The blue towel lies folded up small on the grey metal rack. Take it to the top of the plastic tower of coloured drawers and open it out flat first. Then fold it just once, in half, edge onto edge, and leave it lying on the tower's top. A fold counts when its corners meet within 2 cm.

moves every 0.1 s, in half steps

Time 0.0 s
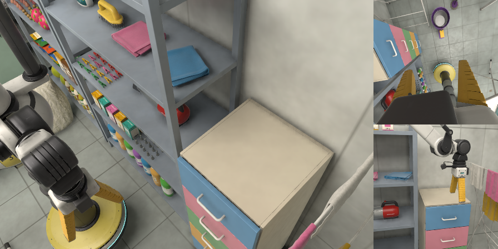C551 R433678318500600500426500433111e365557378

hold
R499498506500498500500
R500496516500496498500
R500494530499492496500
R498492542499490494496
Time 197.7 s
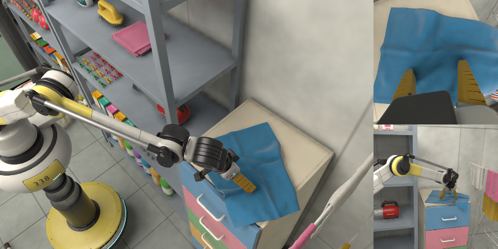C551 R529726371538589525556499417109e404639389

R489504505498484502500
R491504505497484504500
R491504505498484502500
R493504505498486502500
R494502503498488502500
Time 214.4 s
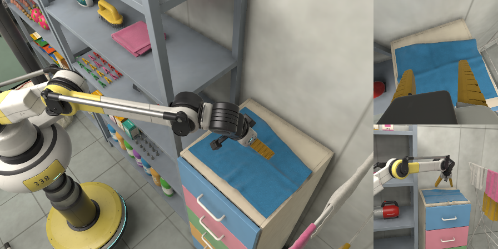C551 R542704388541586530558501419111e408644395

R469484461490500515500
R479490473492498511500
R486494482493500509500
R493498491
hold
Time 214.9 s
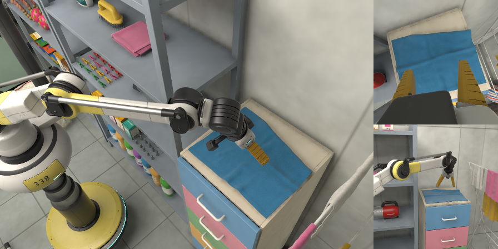C551 R538702382534591525558501419111e408646393

hold
R500500500
R502500500
R511506508503498496500
R522516515507498491500
R533528523510500485500
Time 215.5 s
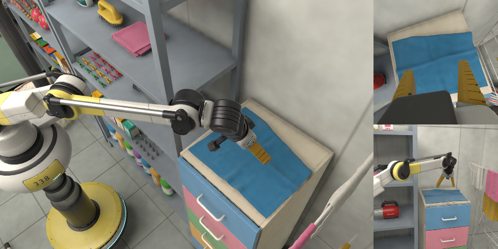C551 R540704384536589528559501419111e409647393

R541536528513500480500
R543540528513500478500
R541544524515500480500
R536548521515500480500
R530550516513500482500
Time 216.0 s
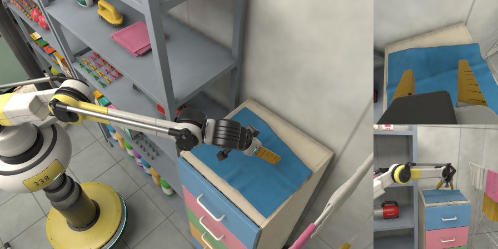C551 R550713390550578537559501419111e410652393

R520542513510500485500
R515534508508500489500
R507520505
hold
hold
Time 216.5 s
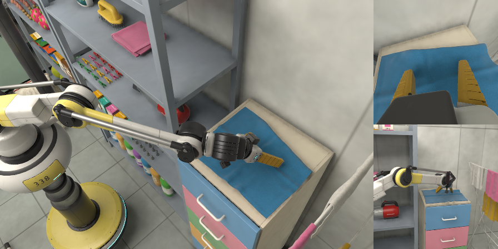C551 R554722392557570542559500419111e411656392

hold
hold
R500504500
R500508500
R500512500
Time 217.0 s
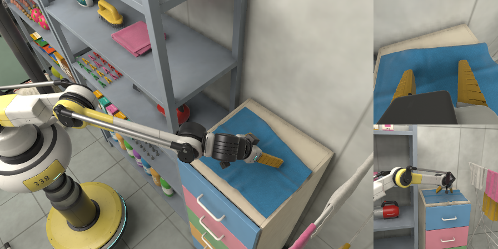C551 R554723392557571542559500419111e411657392

R500512500
R498510500
R498510500
R500512498
R500514498
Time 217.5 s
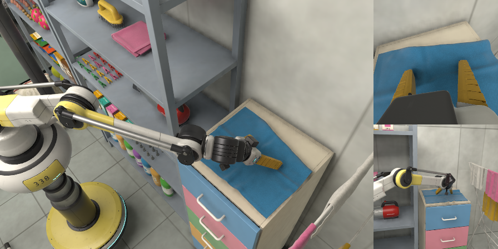C551 R554726392557570542559500419111e412658392

R500500500
hold
hold
hold
hold
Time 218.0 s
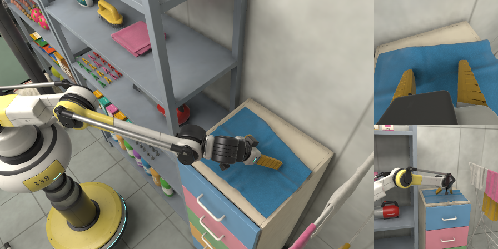C551 R554725392557571542559500419111e412657392

hold
hold
R500502498
hold
R496502497
R495502495500500502500
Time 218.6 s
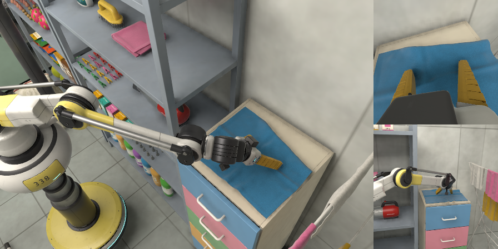C551 R554726392557571542559500419111e411657392

R495502493
R495504493498500502500
R493502493498500502500
R491502491
R489504488497500504500
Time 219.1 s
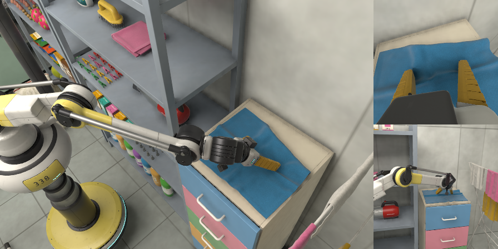C551 R552726391556572541559500419111e411655392

R489502490
R489502490497500504500
R489504490
R489502490498500502500
R491502491498500502500
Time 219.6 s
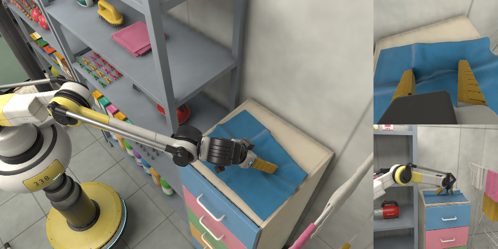C551 R549726389555574540559500419111e410652391

R491504491497502504500
R489502488
R489502488498500502500
R491504491497500504500
R491504493
